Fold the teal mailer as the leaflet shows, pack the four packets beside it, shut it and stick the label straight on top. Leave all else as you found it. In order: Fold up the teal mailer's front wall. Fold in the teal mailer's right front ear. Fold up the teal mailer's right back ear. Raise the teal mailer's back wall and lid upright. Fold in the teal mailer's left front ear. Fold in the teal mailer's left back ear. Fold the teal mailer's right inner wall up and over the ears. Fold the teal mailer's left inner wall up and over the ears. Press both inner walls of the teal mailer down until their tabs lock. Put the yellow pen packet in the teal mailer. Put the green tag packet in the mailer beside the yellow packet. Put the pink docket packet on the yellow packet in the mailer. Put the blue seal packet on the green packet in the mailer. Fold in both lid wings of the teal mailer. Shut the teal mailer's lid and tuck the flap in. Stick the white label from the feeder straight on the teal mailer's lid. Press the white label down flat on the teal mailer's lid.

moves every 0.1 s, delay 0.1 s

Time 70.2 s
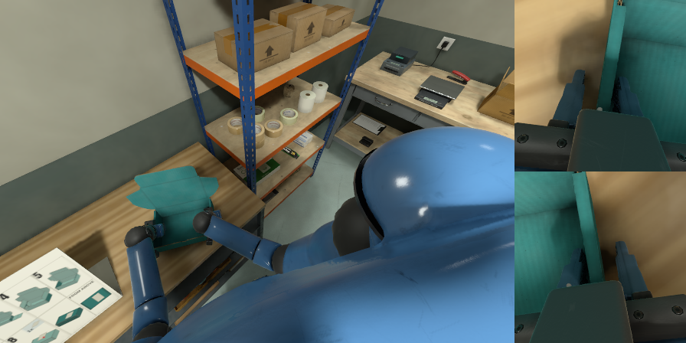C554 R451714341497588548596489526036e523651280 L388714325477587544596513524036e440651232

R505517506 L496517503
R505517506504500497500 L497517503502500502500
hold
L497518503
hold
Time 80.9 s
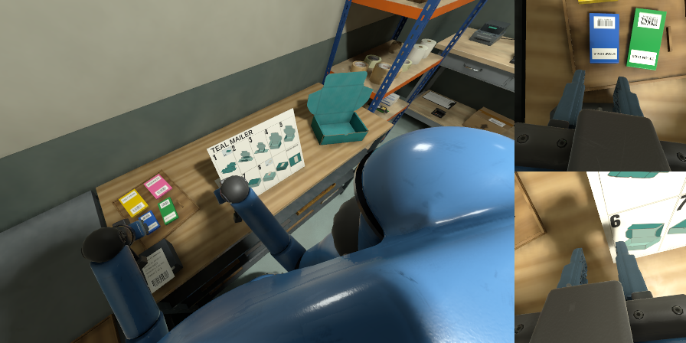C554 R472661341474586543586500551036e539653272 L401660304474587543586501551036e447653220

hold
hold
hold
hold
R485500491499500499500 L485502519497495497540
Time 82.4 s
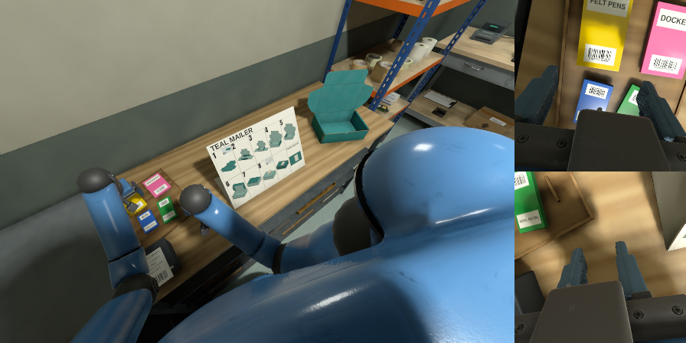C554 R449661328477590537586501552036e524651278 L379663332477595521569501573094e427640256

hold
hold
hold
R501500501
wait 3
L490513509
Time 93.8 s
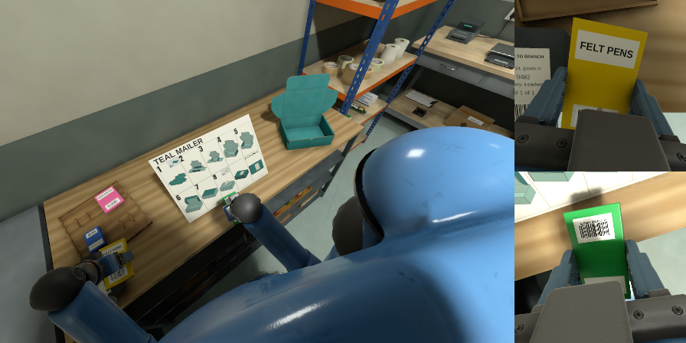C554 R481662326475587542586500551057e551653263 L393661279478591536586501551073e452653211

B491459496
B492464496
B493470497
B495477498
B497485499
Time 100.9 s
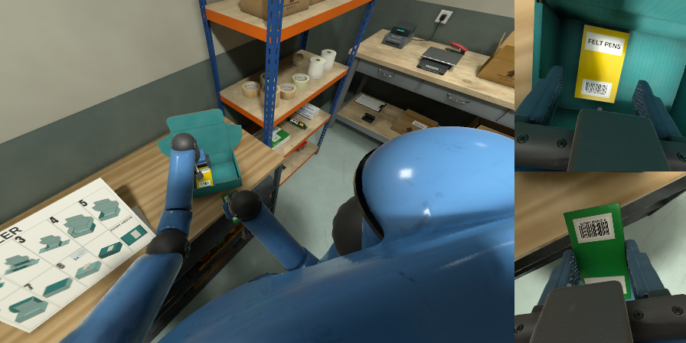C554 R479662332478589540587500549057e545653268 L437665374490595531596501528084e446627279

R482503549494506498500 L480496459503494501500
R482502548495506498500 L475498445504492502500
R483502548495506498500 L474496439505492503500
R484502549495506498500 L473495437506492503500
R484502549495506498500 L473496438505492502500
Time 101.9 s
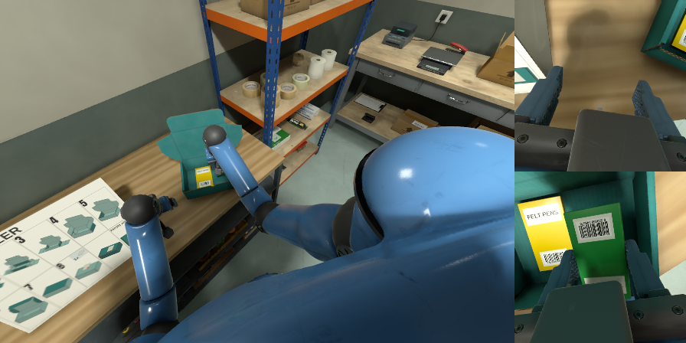C554 R462667382493597525596500528057e512638308 L414661322475588541586501550084e446651231

R498531506500501500500
R499538502 L500499498
R499539500 L500500500
R500534499
R500526499
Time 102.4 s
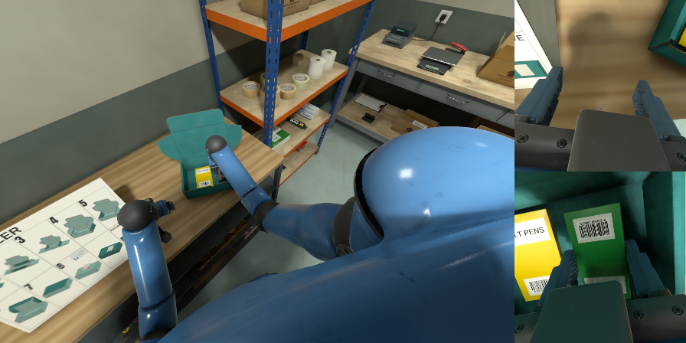C554 R461685384493597525596500528057e513640307 L414661320474588541586501551084e446652230

R500516499
R501506499
R501504499
hold
hold
hold
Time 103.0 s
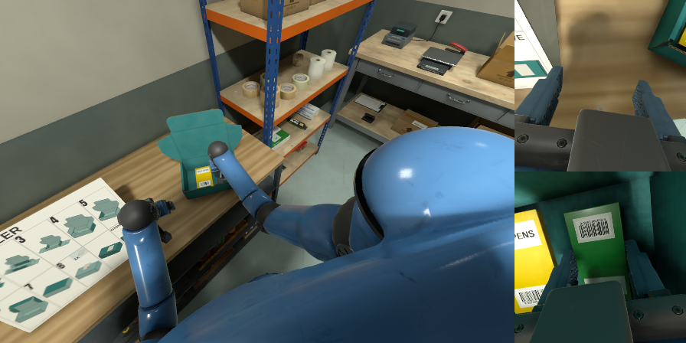C554 R461689384492597525596501527057e514640307 L414661320474587541586501551084e446652231

hold
L499500500
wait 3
R501504499500500499514 L500501501
R501504499500500499511
hold
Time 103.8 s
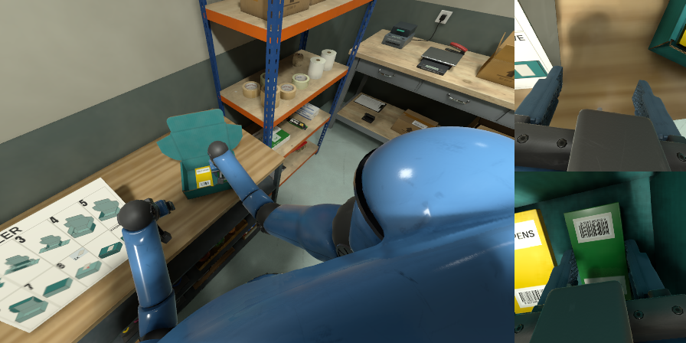C554 R461689384492597525596501527062e514640307 L413661320474587541586501551084e446652231

hold
R500491500 L500499500
R500470499
R500453499
R501448497
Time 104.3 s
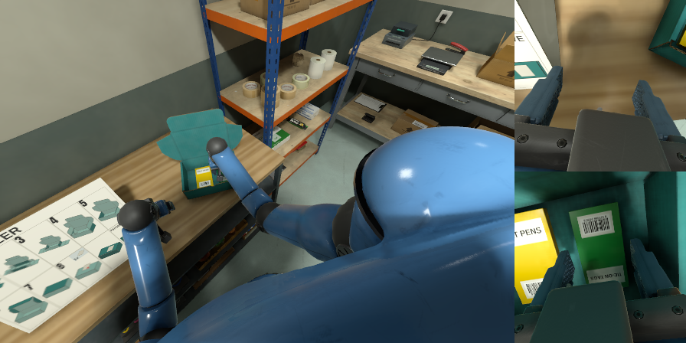C554 R461678384493597525596500528068e513639307 L414661320474588541586501551084e446652230

R502456493500499500500
R503472488501498500500
R505485477503496501500
R509491459506493503500
R513493445509490504500
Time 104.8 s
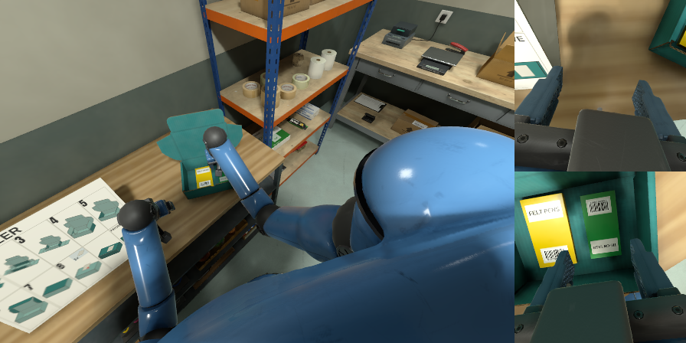C554 R464664372488595530594501534068e517644300 L414661320474588541586501551084e446652230

R515493440509489504500
R514493443508490503500
R512495452507491503500
R508498464506493502500
R505499477504496501500
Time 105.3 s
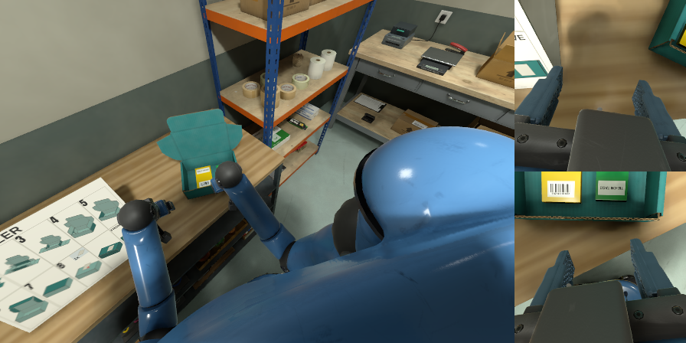C554 R470661346477588541587500550068e534652277 L413661320474587541586501551084e445652231

R503499488502498501500
R501500495
hold
hold
hold
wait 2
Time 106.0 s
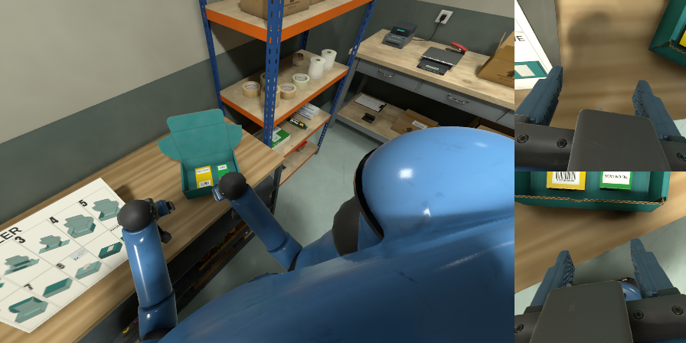C554 R471661342475587542586500551068e537653274 L414661320474587541586501551084e446652230

R499500499
hold
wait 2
B500502501
B500508504
B500517509
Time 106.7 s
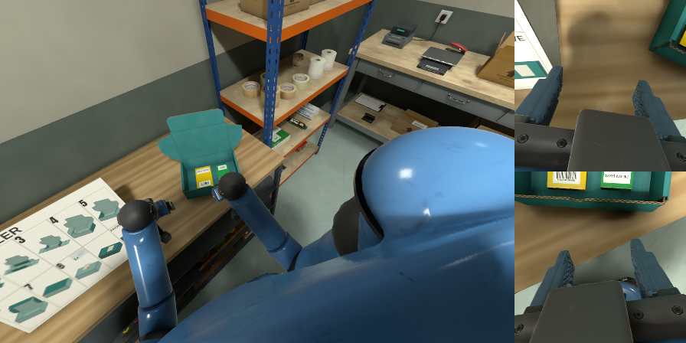C554 R471661342475587542586500551068e535653274 L413661320474587541586502551084e444652229

B499526514
B499534518
B499541522
B499547526
B498552529
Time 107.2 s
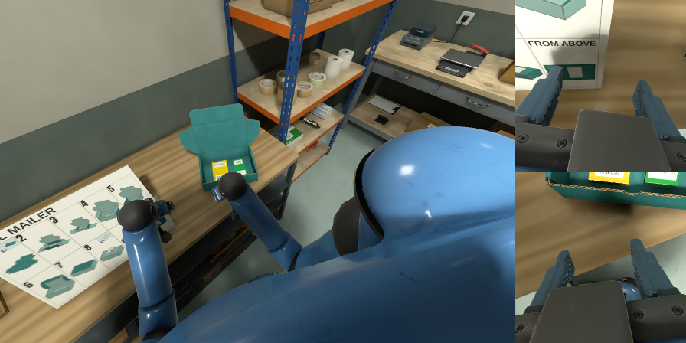C554 R471661342475587542586500551068e534653273 L413661320474587541586501551084e443652228

B498556530
B498558531
B498558532
B498557532
B498554530
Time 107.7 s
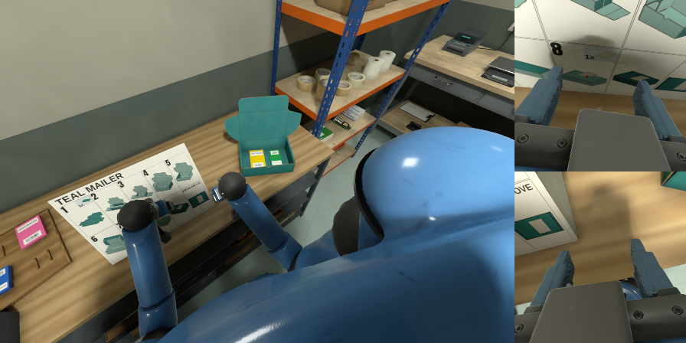C554 R471661342475587542586500551068e534653273 L414661320475588541586501551084e443652228

B498550527
B498544524
B499538521
B499531517
B500522512
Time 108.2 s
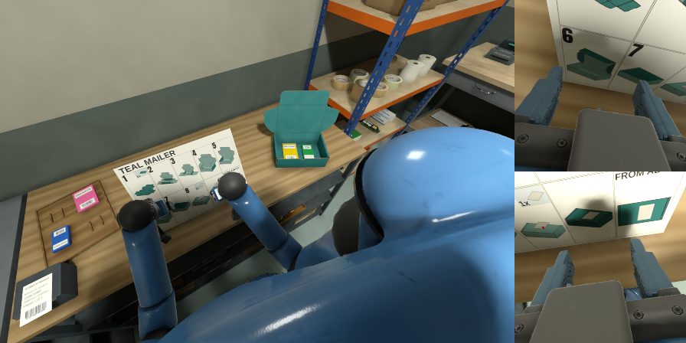C554 R471661342475587542586500551068e537653275 L414661321475587541586501551084e446652231

B500513507
B501506504
B503509507
B507520514
B511534522
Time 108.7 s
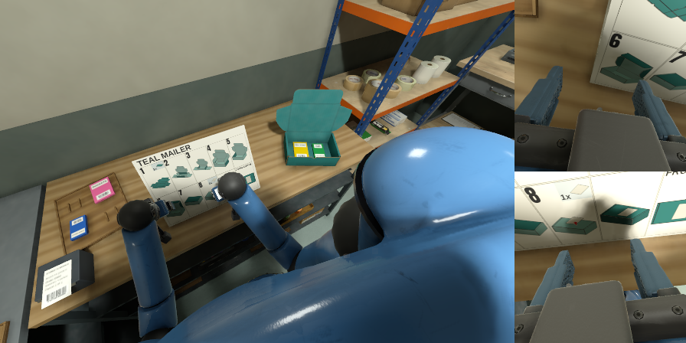C554 R471661342475587542586500551068e535653274 L413661320474587541586502551084e445652230

B515545530
B517554536
B518558538
B517557538
B516553537
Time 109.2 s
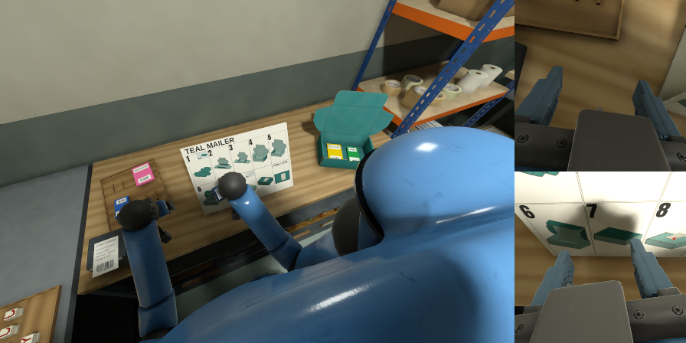C554 R472661342475587542586500551068e534653274 L414661320475588541586501551084e444652229

B515547533
B513538527
B509527519
B504514510
hold
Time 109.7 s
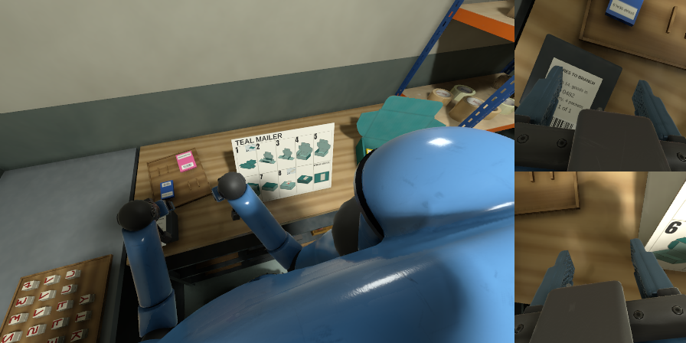C554 R472661342476587542586499551068e538653275 L414661320475588541586501551084e448652231

hold
B501500500
hold
hold
B501502501
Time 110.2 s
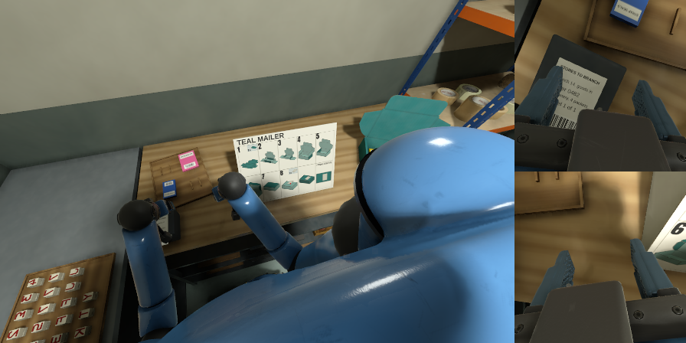C554 R470661342475587542586500551068e535653274 L413660320474587541586502551084e444652230

B502503502
B502503502
B502503502
B503504503
B504505503
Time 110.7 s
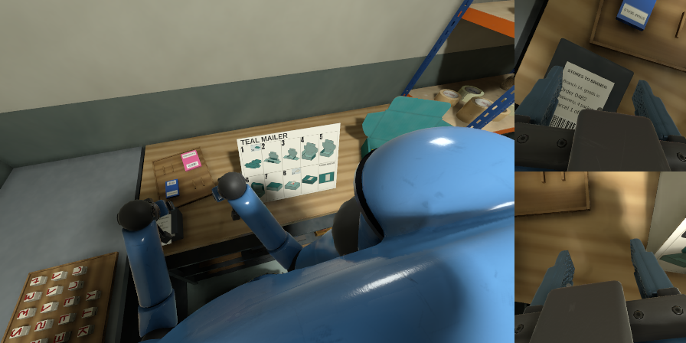C554 R471661342475587542586500551068e536653274 L413661320474587541586501551084e445652230

B504506504
B505506504
B505507505
B505507505
B505507505
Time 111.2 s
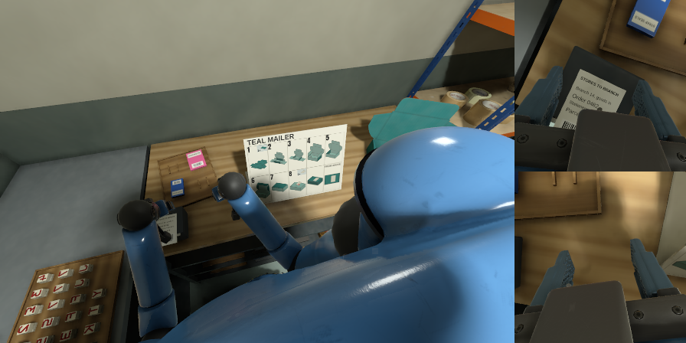C554 R471661342475587542586500551068e537653274 L414661320474587541586501551084e446652230

B506508505
B506509506
B506508506
B506508506
B507509506
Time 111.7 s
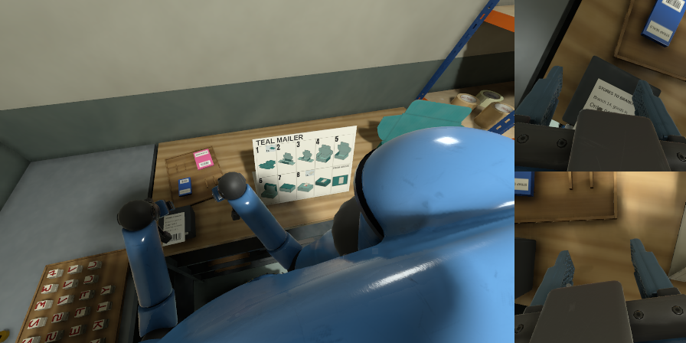C554 R471661342475587542586500551068e536653274 L414661320474588541586501551084e445652230

B507509506
B506508506
B506508506
B506509506
B506508506
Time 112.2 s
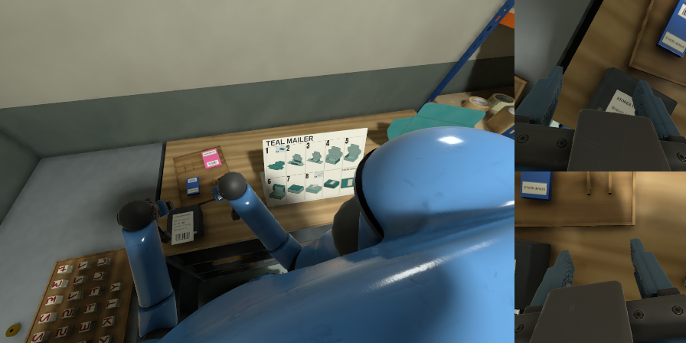C554 R471661342475587542586500551068e537653274 L414661320474588541586501551084e446652230

B505507505
B505507505
B505507505
B505507505
B505506504
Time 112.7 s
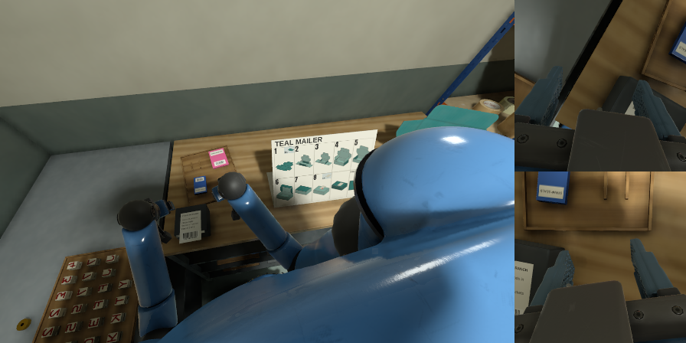C554 R471661342475587542586500551068e536653274 L413661320474587541586501551084e445652230

B504505503
B503505503
B503505503
B503503503
B502502502
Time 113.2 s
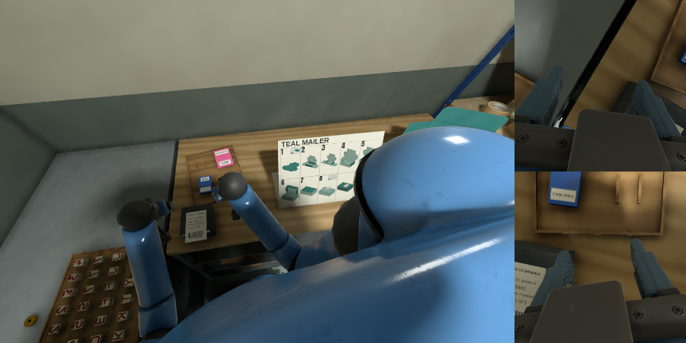C554 R471661342475587542586500551068e536653274 L413661320474587541586501551084e445652230

B501502501
hold
hold
hold
hold
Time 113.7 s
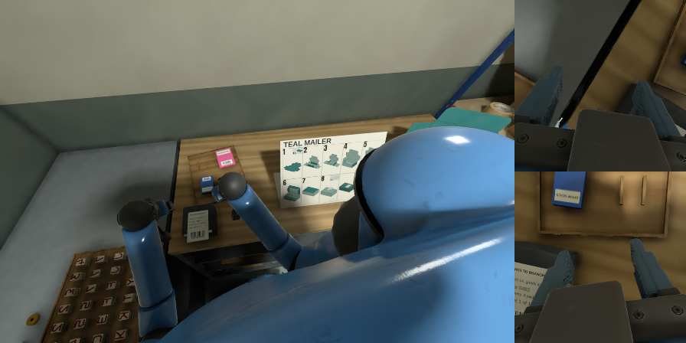C554 R471661342475587542586500551068e537653274 L414661320474587541586501551084e446652230

hold
hold
hold
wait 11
R498501524497503499526
R496502548495506498500
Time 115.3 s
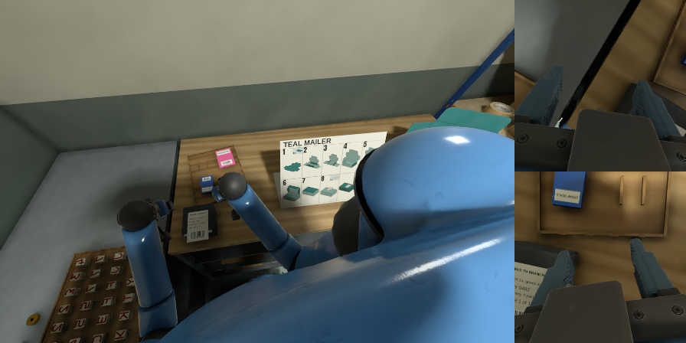C554 R471661343476588541586500551068e534652277 L413661320474587541586501551084e446652230

R495503559494507497500
R495504559494507497500
R496503558494507497500
R497502555495507497500
R497500547496506498500
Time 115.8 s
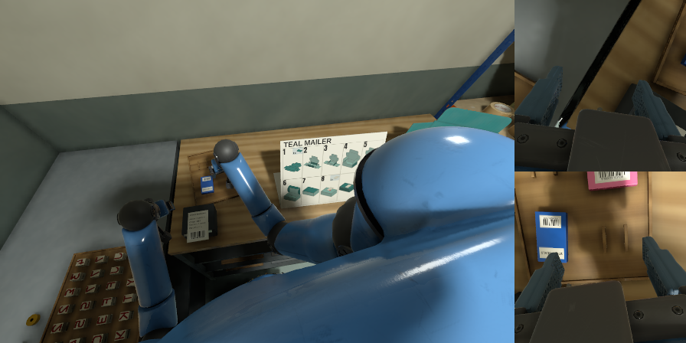C554 R468663374485593533592500539094e519644301 L414661320474588541586501551084e446652230

R497500538496505498500
R497500526
R498500515499502499500
R499500506
hold
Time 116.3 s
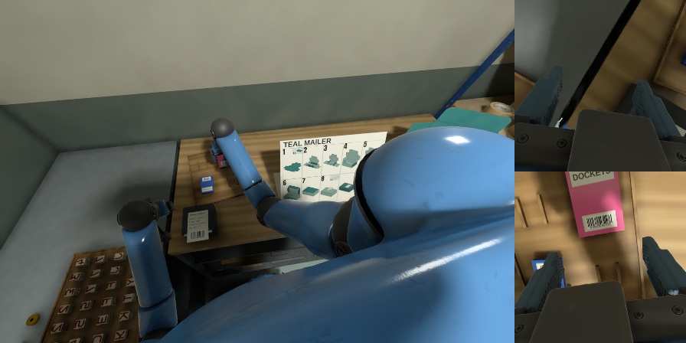C554 R467663390490595529594500533094e514637311 L414661320474588541586501551084e446652230

R500499499
hold
R499502502
R496513515
R492524528
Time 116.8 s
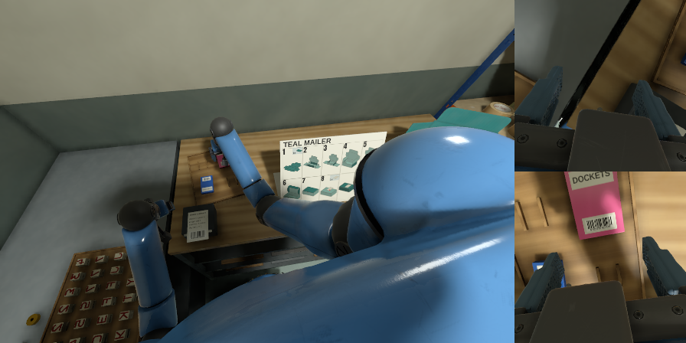C554 R466664391490595529594500533094e513636313 L413661320474587541586501551084e446652230

R489530534
R489531533
R493529522501499501500
R496526511
R499522504
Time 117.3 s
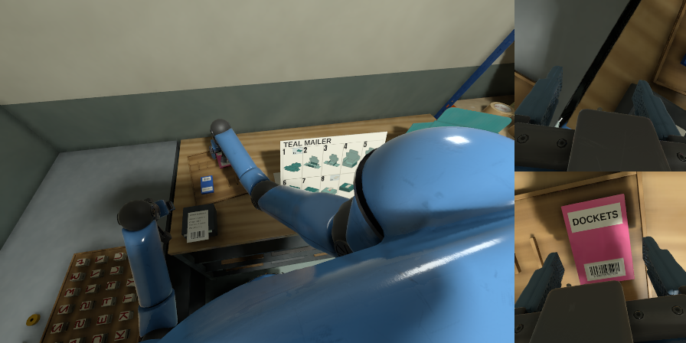C554 R462681405490595529594500533094e510629321 L414661320474588541586501551084e446652230

R500517501
R500510500500500500500
hold
hold
hold
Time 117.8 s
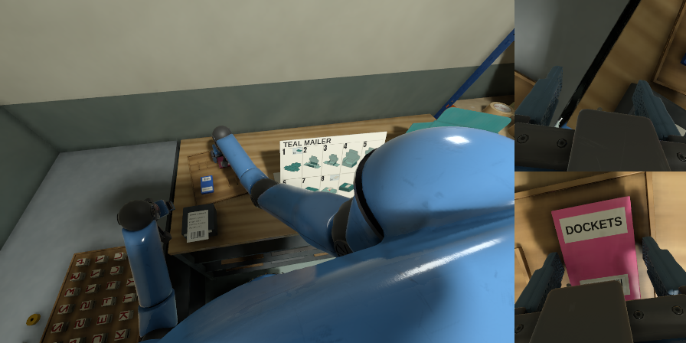C554 R461687406490595529594500533094e510629322 L414661320474587541586501551084e446652230

R500500499500500500460 L500499500500500500495
R500500500500500500460
R500500500500500500460
L500500499500500500505
hold
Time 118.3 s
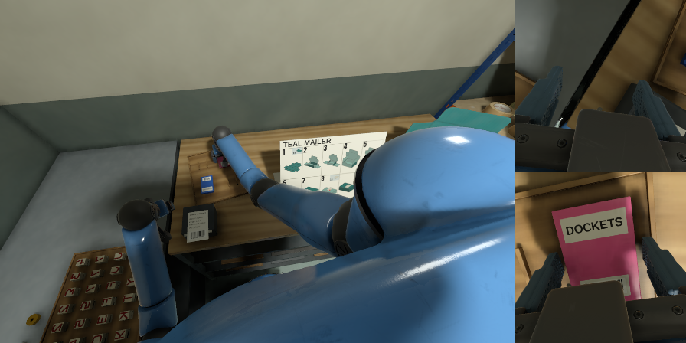C554 R461687406490595529594500533080e509629322 L413661320474588541586501551079e446652230

R500499500500500500460 L500500500
R501497499500500500490
R502484498500500500490
R504470497500500500490
R510458492
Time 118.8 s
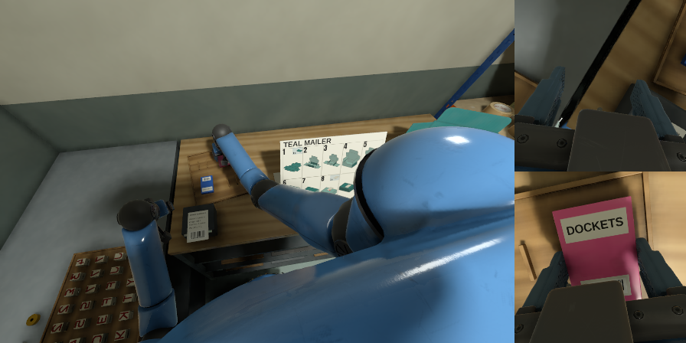C554 R462682406490595529594500533079e510629321 L413661320474588541586501551079e446652230

R517454486
R519461480
R517471476500500500500
R515482471501498500500
R513490465501496500500 L503500502500501500500
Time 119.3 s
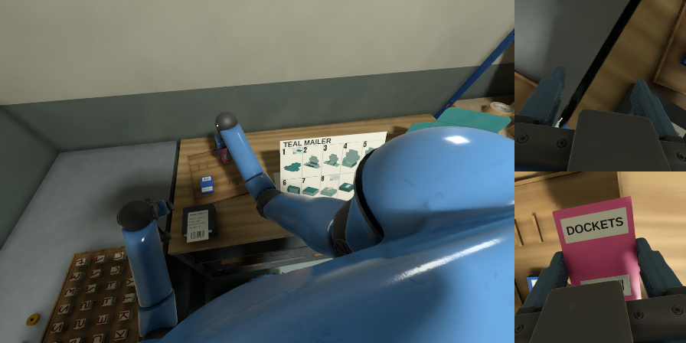C554 R471662395489595530594500535079e515637314 L413661320474588541586501551079e446652230

R514497453502496501500 L517500515497504499500
R516501442502495501500 L533500529494508497500
R516503438502494501500 L541500536492510497500
R516502438502494501500 L542501538492510497500
R516501437503495501500 L542501538493510497500
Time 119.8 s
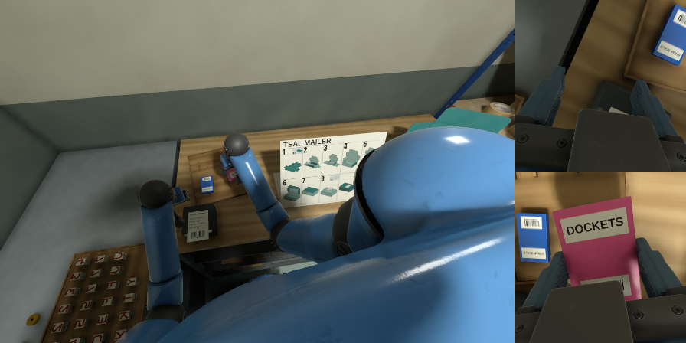C554 R479661365484593534590500544079e527649290 L430661335483592534592503538079e446647246

R516501438503495501500 L541501536493510496500
R515500444502495501500 L535502530494509496500
R513500453501496501500 L528502524495508497500
R509500467501497501500 L519501517497505498500
R505500480 L510501511499503499500
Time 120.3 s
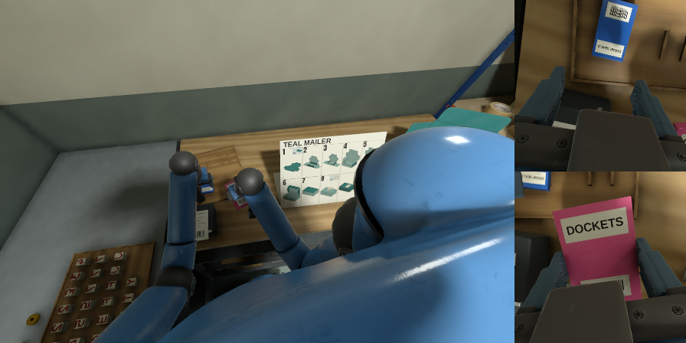C554 R486661339479591536586500550079e541653271 L446662350492596526597501524079e450640261

R502501491500499500500 L503501505
R500501497
hold
hold
L498513512499501500497
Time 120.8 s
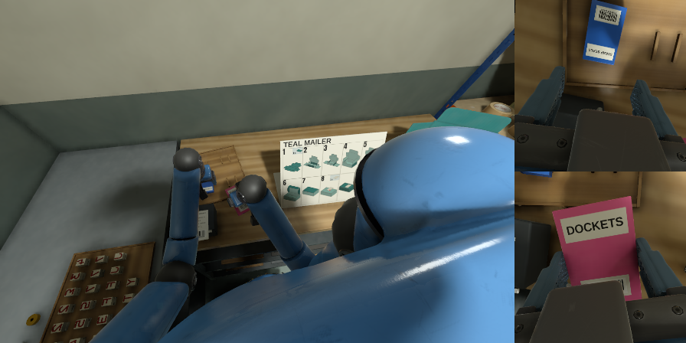C554 R487661336479591536586500551079e545653267 L448663352493596526597501523079e451638264

L495526525
L492530530500501500507
L491530528
L494528519501501500500
L498525510
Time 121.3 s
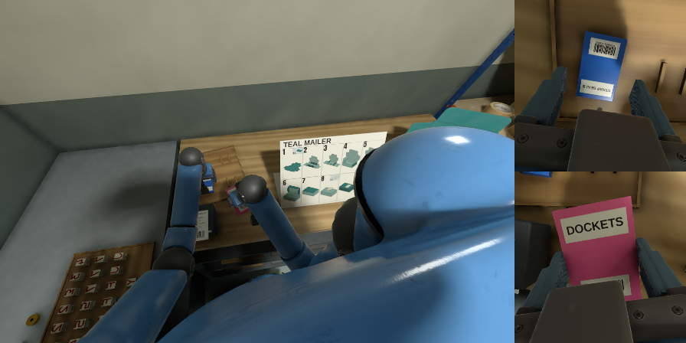C554 R487661335479591536586500551079e545653266 L445677364494597524598501521076e449633270

L500523504
R501499499 L500521501
L500513500
L499504500
hold
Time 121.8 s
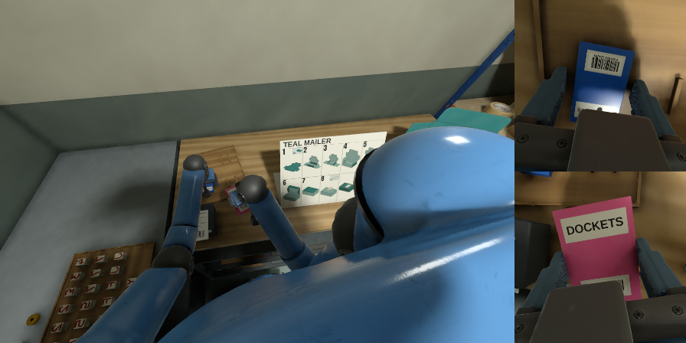C554 R487661336479591536586500551079e545653267 L444687366494597525598501521076e449633272

hold
hold
hold
L501499500
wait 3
L500500500500500500460
L500500500500500500460
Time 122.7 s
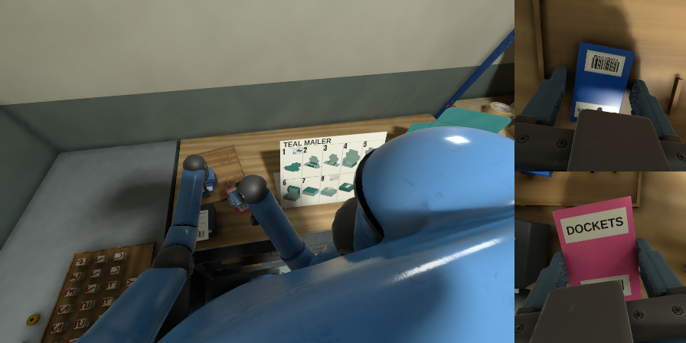C554 R487661336479591536586500551079e545653267 L444687366494597525598501521076e449633271

L500499499500500500460
L500499499500500500460
L500500500500500500460
L500500500500500500490
L501492499500500500490
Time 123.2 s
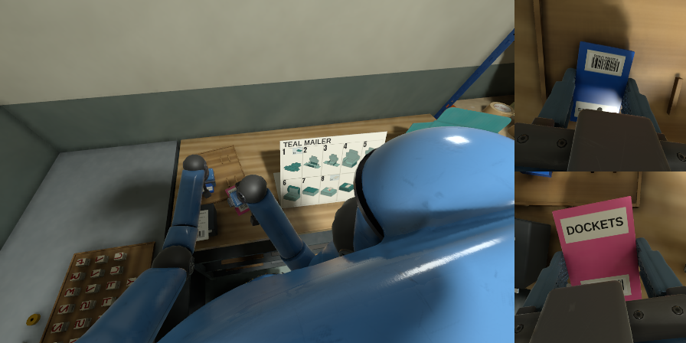C554 R487661336479591536586500551079e545653267 L444687366494597525598501521054e449633271

L501478498500500500490
L502465494
L503456487
L502457481
L499464478
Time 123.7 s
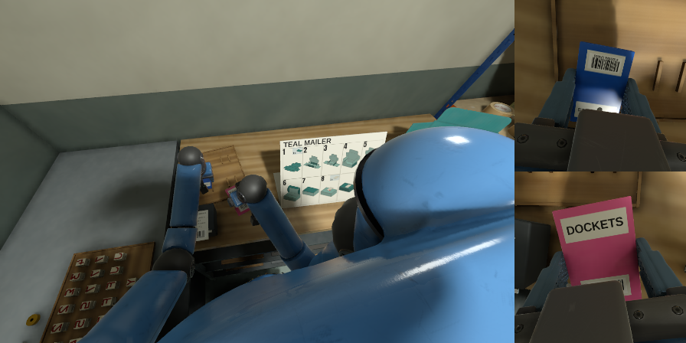C554 R487661336479591536586500551079e545653266 L445668361494596526598501521054e449634269

L494474475500499500500
L489483471502497501500
L482491463503494501500
L474497453504493502500
L469501447505492502500
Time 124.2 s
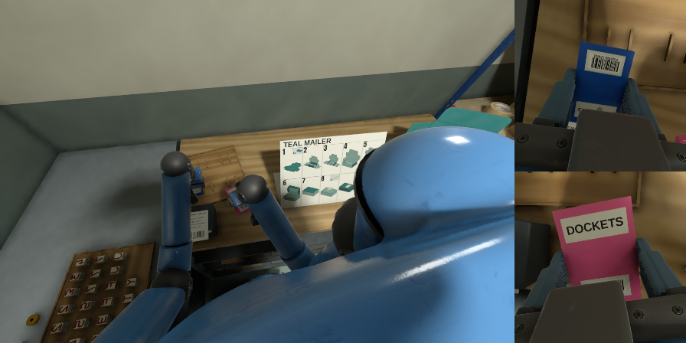C554 R487661335478591536586500551079e545653266 L438660342490595530596501527054e447643255

L468502446505492502500
L467501446505492502500
L467501445505492503500
L467501446505492503500
L468501447505492502500
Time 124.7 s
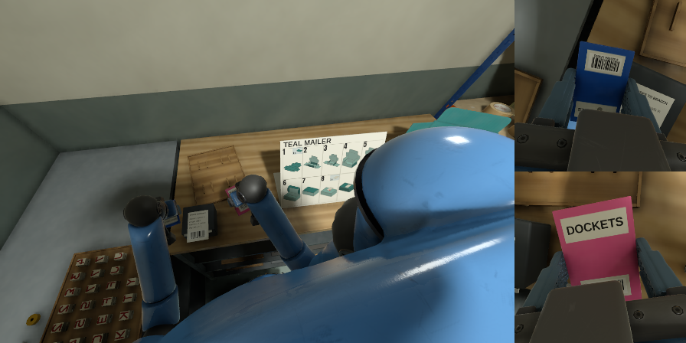C554 R487661336478591536586500551079e545653266 L420660313482591538591501541054e447652227

L470502451504492502500
L474503459504493502500
L481503470503495502500
L488501481502497502500
L493500490501498501500
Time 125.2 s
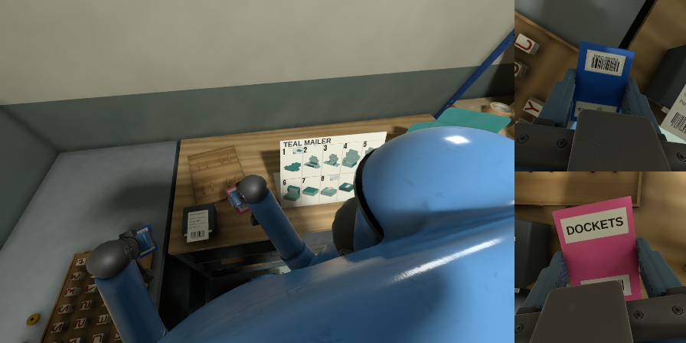C554 R487661336479591537586500551079e545653267 L408661294475587542587501550054e452653209

L497500496
hold
hold
R500497500 L500498500
R500492500e500493500 L500492500e500493501
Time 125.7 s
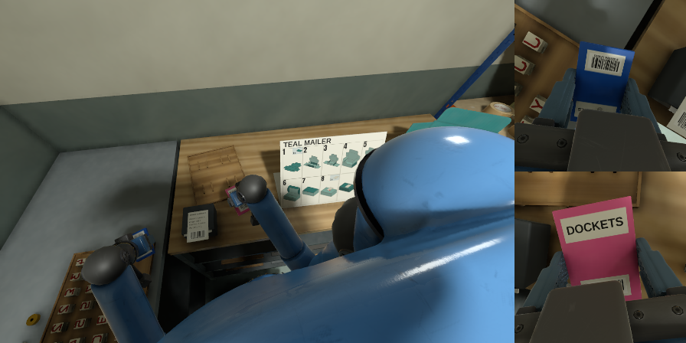C554 R487661336479591536586500551079e545653267 L408661293475587542586501551054e453653208

R500485500e500484499 L500485500e500484500
R500479500e500479500 L500479500e500479500
R500474499e498479502 L501474499e499479503
R500474499e498479502 L501474500e498480503
R500477500e499480501 L500477500e499480502
